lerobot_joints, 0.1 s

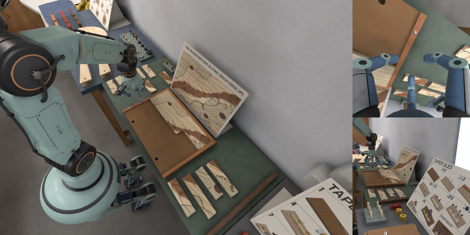R joints -39 -4 123 -8 51 -51, 267 217 61, 1 3 -100, -8 100 3, 57, tips 0 -37 139, 32 18 138, -32 19 138. Torso joints 139. Base. Camera 208 -352 693, 23 49 -84, 90 -44 0
{"j1.pos": -39.1, "j2.pos": -4.4, "j3.pos": 122.9, "j4.pos": -7.9, "j5.pos": 51.1, "j6.pos": -51.1, "grip.pos": 40, "thumb_x.pos": 0.0, "thumb_y.pos": -36.6, "thumb_z.pos": 138.6, "index_x.pos": 31.9, "index_y.pos": 18.2, "index_z.pos": 138.5, "middle_x.pos": -31.6, "middle_y.pos": 18.8, "middle_z.pos": 138.2, "t1.pos": 138.6, "forward.pos": 0.0, "left.pos": 0.0, "turn_left.pos": 0.0}

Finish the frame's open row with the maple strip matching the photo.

{"j1.pos": -45.8, "j2.pos": -2.4, "j3.pos": 121.6, "j4.pos": -9.6, "j5.pos": 52.5, "j6.pos": -66.9, "grip.pos": 40, "thumb_x.pos": 0.0, "thumb_y.pos": -37.0, "thumb_z.pos": 137.9, "index_x.pos": 32.0, "index_y.pos": 18.3, "index_z.pos": 138.5, "middle_x.pos": -31.4, "middle_y.pos": 19.4, "middle_z.pos": 137.7, "t1.pos": 138.6, "forward.pos": -0.1, "left.pos": 0.0, "turn_left.pos": 0.0}
